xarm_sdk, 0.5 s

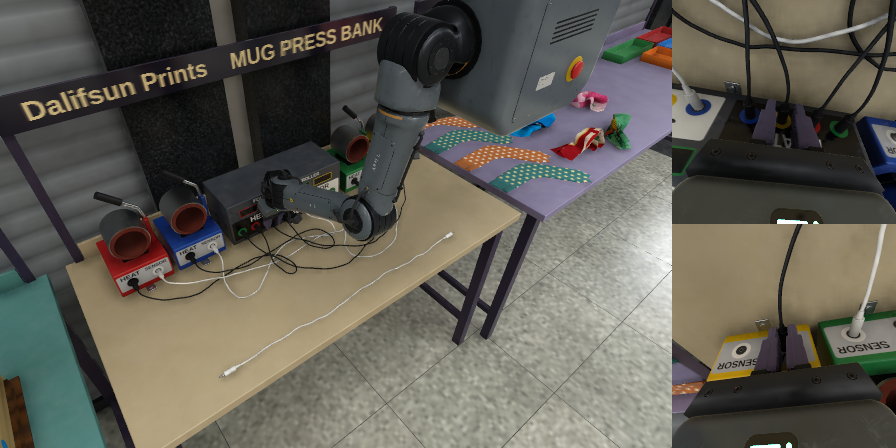R 473 -183 851, 25 -1 -97, -1 100 -1, 13. L 469 339 849, 35 0 -94, 0 100 0, 24. Base. Camera -450 789 1730, 59 -46 -66, -61 -79 0
right.set_servo_cartesian([473.1, -183.0, 850.6, -179.6, 14.2, -179.5])
right.set_gripper_position(118)
left.set_servo_cartesian([469.2, 339.0, 849.3, -179.8, 20.5, -179.8])
left.set_gripper_position(221)
base.move(0.0, 0.0, 0.0)

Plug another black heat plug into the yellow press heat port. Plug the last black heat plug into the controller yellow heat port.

right.set_servo_cartesian([470.8, -183.3, 849.9, -179.7, 14.9, -179.6])
right.set_gripper_position(0)
left.set_servo_cartesian([470.6, 338.9, 849.7, -179.8, 20.6, -179.8])
base.move(-0.1, -0.1, 0.0)
